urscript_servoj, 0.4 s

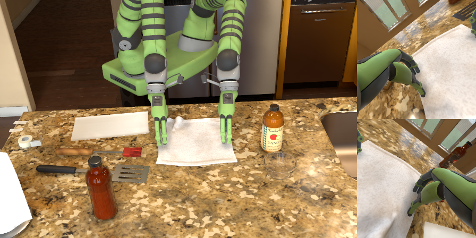R joints -40 31 -71 133 31 -9 -6, 495 -454 19, 0 0 -100, 69 -73 0, 52, tips 15 7 146, 24 74 144, 6 75 144. L joints -34 69 11 64 -42 28 19, 652 -305 19, 1 0 -100, -69 73 -1, 52, tips 15 -8 146, 23 -75 144, 6 -74 144. Torso joints 499. Camera 1410 -1212 878, -61 56 -56, 70 71 -6
servoj([-0.6993, 0.5393, -1.2313, 2.3170, 0.5366, -0.1521, -0.1071]) # right
rq_move(143) # right
set_thumb([0.015, 0.007, 0.146]) # right
set_index([0.024, 0.074, 0.144]) # right
set_middle([0.006, 0.075, 0.144]) # right
servoj([-0.5923, 1.2052, 0.1979, 1.1199, -0.7368, 0.4801, 0.3354]) # left
rq_move(143) # left
set_thumb([0.015, -0.008, 0.146]) # left
set_index([0.023, -0.075, 0.144]) # left
set_middle([0.006, -0.074, 0.144]) # left
set_torso([0.499])

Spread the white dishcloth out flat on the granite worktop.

servoj([-0.6825, 0.5398, -1.2142, 2.3151, 0.5342, -0.1548, -0.1042]) # right
rq_move(162) # right
set_thumb([0.015, 0.012, 0.147]) # right
set_index([0.023, 0.068, 0.144]) # right
set_middle([0.006, 0.069, 0.144]) # right
servoj([-0.5908, 1.2120, 0.1980, 1.1147, -0.7365, 0.4796, 0.3336]) # left
rq_move(161) # left
set_thumb([0.015, -0.012, 0.147]) # left
set_index([0.023, -0.070, 0.144]) # left
set_middle([0.006, -0.069, 0.144]) # left
